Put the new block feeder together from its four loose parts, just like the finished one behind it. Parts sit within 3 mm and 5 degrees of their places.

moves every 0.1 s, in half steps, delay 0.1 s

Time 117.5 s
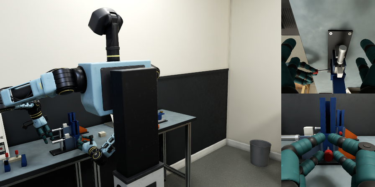C510 R403624574438480576577501563011t519484629i519512628m481516631r481485631e487585560 L355612555520597516438501578105t519560631i519440631m481440631r481560631e352539472

R502502499493500494500t500521489i500472483m500466479r500534479
R502502499492500493500t500524486i500467477m500461473r500538473
R501502502490500493500t500516491i500477484m500462474
R501504502490500493500t500509496i500486492m500469482r500531482
R501504502490500493500t500503499i500495497m500477489r500523489
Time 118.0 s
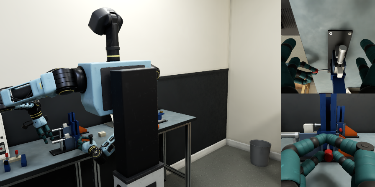C510 R403625574437487577577500563000t519493626i519503624m481514630r481487630e488585563 L355612555520597516438501578105t519560631i519440631m481440631r481560631e352539472

R501506502490500492500t500496501i500503501m500486494r500514494
R500504500490500492500t500490504i500512505m500496499r500504499
R500504500490500493500t500490504i500513505m500497499r500503499
R503504501493500494500t500499500i500502501m500488495r500511495e500496509
R503502501496500495500t500515493i500481490m500473486r500527485
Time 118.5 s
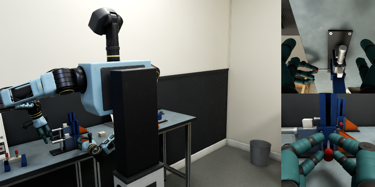C510 R402626574437496577577501563013t519483630i519513628m481515631r481485631e490586564 L355612555520597515438501578105t519560631i519440631m481440631r481560631e352539472

R503500501497500497500t500525486i500467477m500461473r500539473
R501500502t500520489i500472481
R499500503t500512494i500482488m500465478r500534478
R498498505t500506497i500491494m500473485r500527485
R496498506t500500501i500499500m500481492r500518492
